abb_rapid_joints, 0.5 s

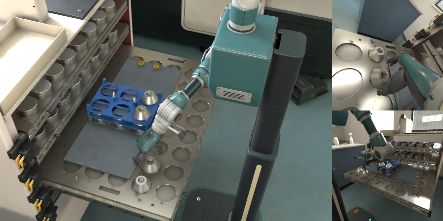R joints 12 28 -70 101 9 -44 20, 314 71 58, 0 1 -100, 60 80 1, 85, tips 15 -4 125, 24 97 126, 6 97 125, -10 40 66, -21 39 59. Torso joints 813. Base. Camera -23 999 1394, 19 -66 -73, -96 -29 1
MoveAbsJ [12.4,27.6,-69.9,101.3,9.1,-43.9,19.9], vmax, fine, tool0;
g_MoveTo 85.4;
Set_thumb [15.1,-3.6,124.5];
Set_index [23.8,97.0,125.9];
Set_middle [5.9,96.7,125.1];
Set_ring [-10.1,40.3,66.2];
Set_little [-21.1,38.9,59.4];
Set_torso [813.1];
Set_base [0.0,0.0,0.0];

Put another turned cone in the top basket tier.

MoveAbsJ [11.5,26.5,-70.1,95.2,8.7,-38.2,19.4], vmax, fine, tool0;
g_MoveTo 85.8;
Set_thumb [15.1,-3.5,124.5];
Set_middle [5.8,96.1,125.1];
Set_ring [-10.1,40.7,65.9];
Set_little [-21.1,39.6,58.6];
Set_base [0.0,0.1,0.0];
